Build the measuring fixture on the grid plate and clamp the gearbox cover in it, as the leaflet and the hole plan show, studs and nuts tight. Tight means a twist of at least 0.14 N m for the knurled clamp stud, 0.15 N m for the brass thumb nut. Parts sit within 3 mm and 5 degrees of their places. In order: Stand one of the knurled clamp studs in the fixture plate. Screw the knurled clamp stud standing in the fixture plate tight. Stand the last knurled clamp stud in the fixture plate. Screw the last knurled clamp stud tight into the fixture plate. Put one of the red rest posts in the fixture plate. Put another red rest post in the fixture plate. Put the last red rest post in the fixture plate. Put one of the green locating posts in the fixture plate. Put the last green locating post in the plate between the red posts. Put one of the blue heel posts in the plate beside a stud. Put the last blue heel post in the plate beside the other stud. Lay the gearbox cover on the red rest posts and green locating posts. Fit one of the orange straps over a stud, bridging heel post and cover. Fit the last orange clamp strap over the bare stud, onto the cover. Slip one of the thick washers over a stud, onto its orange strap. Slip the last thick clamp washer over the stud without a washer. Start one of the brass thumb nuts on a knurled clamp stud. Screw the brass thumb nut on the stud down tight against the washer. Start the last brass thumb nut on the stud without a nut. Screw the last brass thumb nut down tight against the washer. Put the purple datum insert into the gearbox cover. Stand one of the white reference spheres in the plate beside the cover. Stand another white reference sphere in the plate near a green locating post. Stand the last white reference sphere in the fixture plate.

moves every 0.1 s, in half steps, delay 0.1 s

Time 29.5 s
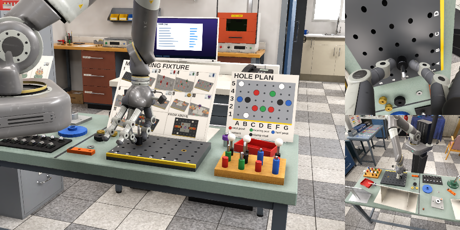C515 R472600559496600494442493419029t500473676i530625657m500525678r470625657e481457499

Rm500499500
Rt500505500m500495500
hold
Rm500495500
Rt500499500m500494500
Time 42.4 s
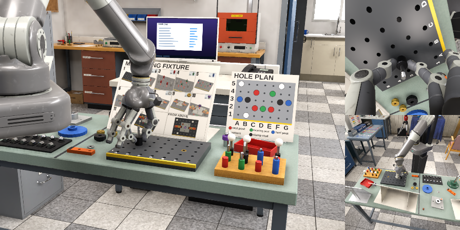C515 R471601559495600496420493440018t500477675i530596676m500518678r470595677e413457543

R500500500500498500500
hold
hold
hold
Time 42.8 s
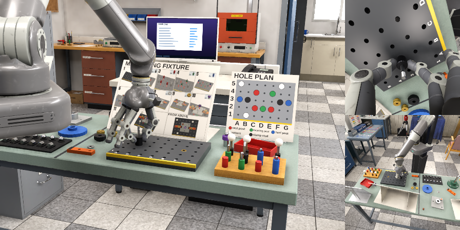C515 R471601559495600496421493439019t500477675i530595676m500519678r470595677e414457543

hold
Rt500517493i500499500m500473487
Rt500507498m500488496
Rt500499500i500501500m500501500
Rt500498500i500501500m500502500
Rt500497500m500502500
Rt500496500m500503500
Rt500494500i500512494m500506500r500512493
Rt500496500i500520488r500518490
Rt500499500i500520487r500523485
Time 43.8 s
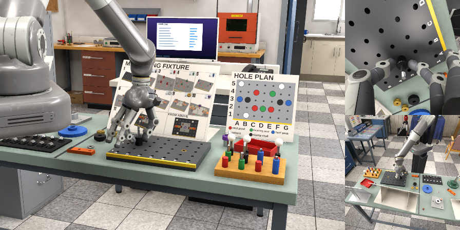C515 R472601559495600496421493439030t500471676i530602673m500525678r470600674e414457543

Ri500515489r500518487
Ri500511491r500512491
R500492500r500507495
R500480500i500504496r500504497
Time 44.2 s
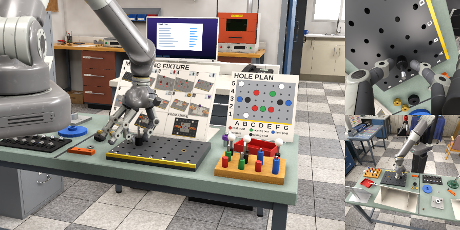C515 R472601559495600496421493439033t500471676i530621660m500527679r470622659e413457542

R498462499
R499446497
R514428490i500501499r500502498
R531416483
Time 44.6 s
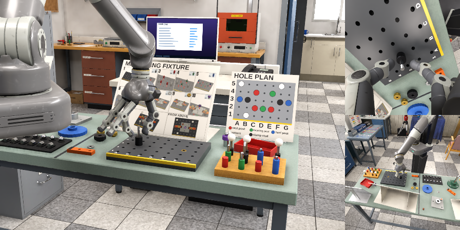C515 R472591559495600496421493439033t500471676i530624657m500527679r470622660e411450536

R566440470500502500500
R600476456501504498500
R619498450501504498500
R619502450501504498500
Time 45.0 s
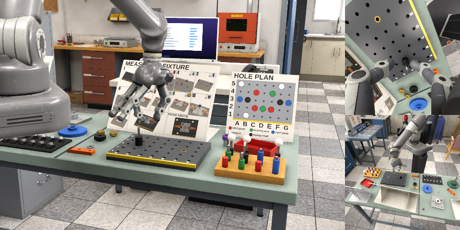C515 R488581551496600497420495440033t500471676i530624657m500527679r470622659e421448534

R614502447501506498500
R612500445502506497500
R614500447502504497500
R614498447502504497500
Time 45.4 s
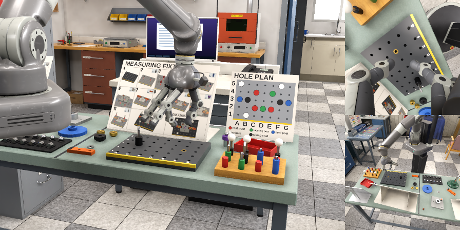C515 R514581540496600498418496443033t500471676i530624657m500527679r470622659e440453534

R614500447502504494500
R611500450502504494500
R613502451502504497500
R610510452502504497500
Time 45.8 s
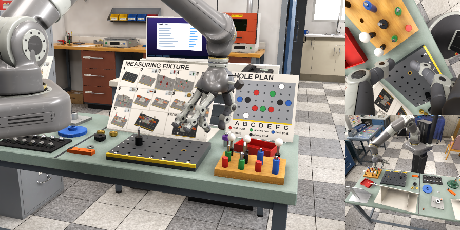C515 R539581529498600499416498446033t500471676i530624657m500527679r470622659e458461531

R584540462502504497500
R546572483
R519576496
R504562501
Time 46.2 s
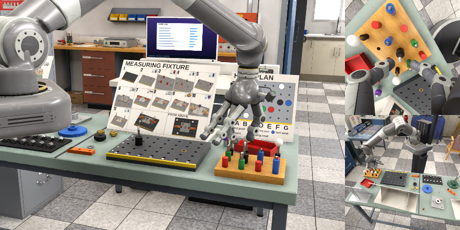C515 R554592522498600500415499448033t500471676i530624657m500527678r470622659e471473529

R498544499
R499528502
R498516503
hold
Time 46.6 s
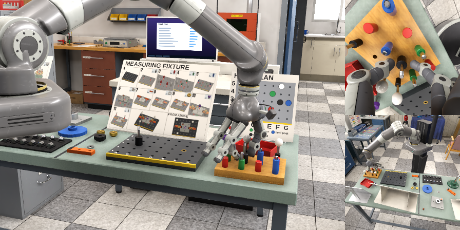C515 R555600522499600500415499448033t500471676i530624657m500527678r470622659e473477530

hold
hold
Rt500502500m500496499
Rt500504500m500494499
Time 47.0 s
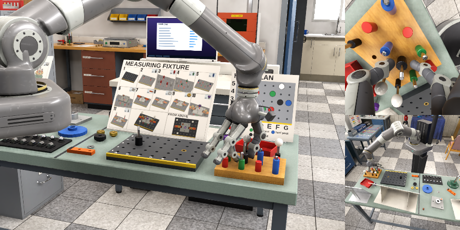C515 R554601522500600500415500447032t500471676i530624657m500527678r470622659e473476530

Rt500504500m500494500
Rt500504500m500495500
Rt500504500m500496500
Rt500499500m500495500
Rt500502500m500496499r500502498
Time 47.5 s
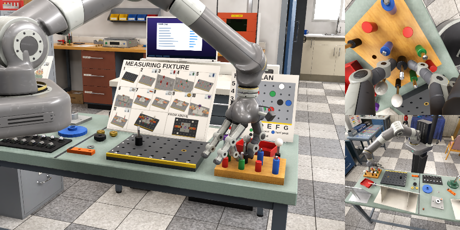C515 R554601522500600500415500447022t500474676i530624657m500520679r470622659e473476530

Rt500508497i500496504m500488495r500499500
Rt500514495i500493506m500481491r500496503
Rt500516494i500493506m500478490r500493505
Ri500492506r500494504
Ri500492506r500496503
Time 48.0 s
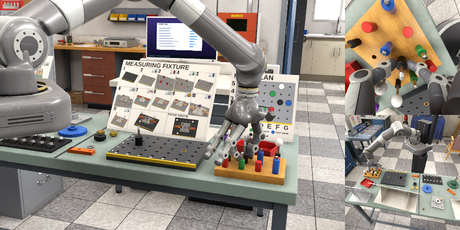C515 R554601522500600500415500447019t500476675i530618662m500518677r470612668e473477530

Ri500492506r500499500
Ri500492505r500501499
Ri500492505
Ri500492505r500503498
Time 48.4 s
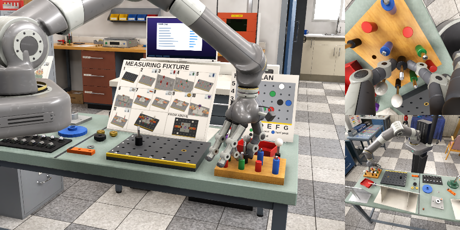C515 R554601522500600500415500447019t500476675i530608669m500518677r470604673e473477530

Ri500492505
hold
hold
R502490501
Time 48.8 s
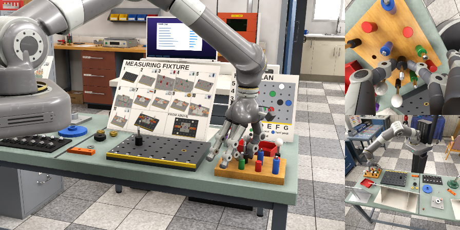C515 R554601522500600500415500447019t500476675i530600674m500518677r470604673e473477530

R502478501
R498464503
R491452503
R478434511500502500500
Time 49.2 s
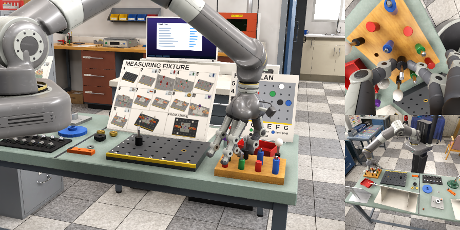C515 R554595522500600500415500447019t500476675i530599675m500518677r470605672e470472530

R462426520499504502500
R438444535499508502500
R418468546499510502500
R407484551498510503500
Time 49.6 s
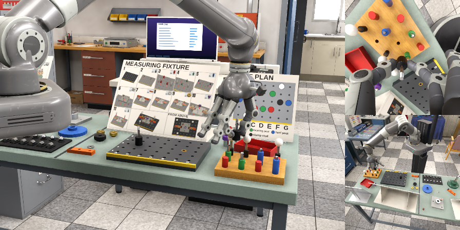C515 R543582528500600500413500451019t500476675i530599675m500518677r470605672e457462532

R406492550498510503500
R409498549498510503500
R411506549498508503500
R418524546498508503500
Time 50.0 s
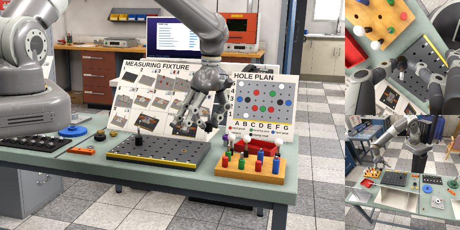C515 R523581539498600499409498458019t500476675i530599675m500518677r470605672e440457537

R428544538498508503500
R452560525501506503500
R475564512
R493550503
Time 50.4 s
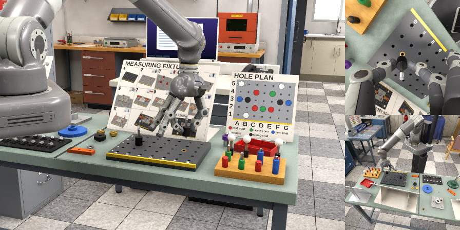C515 R510592546497600499407497463019t500476675i530599675m500518677r470605672e435462542

R499530502
R500512500500500500500
hold
hold
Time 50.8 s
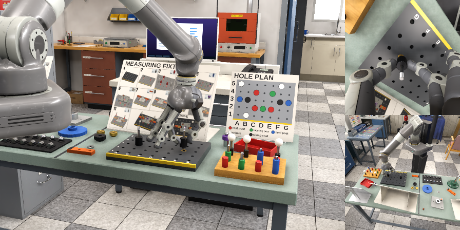C515 R509597547497600499407496463019t500476675i530599675m500518677r470605672e437464544

hold
R500500500501500496500
R501504498
R501506498501500496500
R501510498
